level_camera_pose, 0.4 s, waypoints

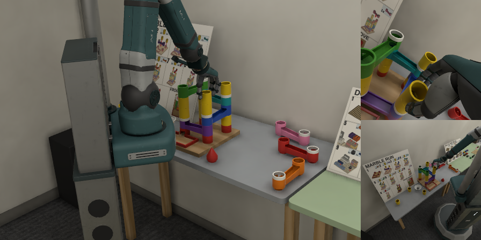R 60 636 1697, -12 98 13, 73 0 69, 43, tips 15 18 124, 21 76 126, 4 76 125. Base. Camera 855, -2 40 92, 100 6 0
R515659674488598513573500569043t500500500i500500500m500500500 B500500500

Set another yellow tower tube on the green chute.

R515659674488598513572500569056t500494500i500506500m500507500
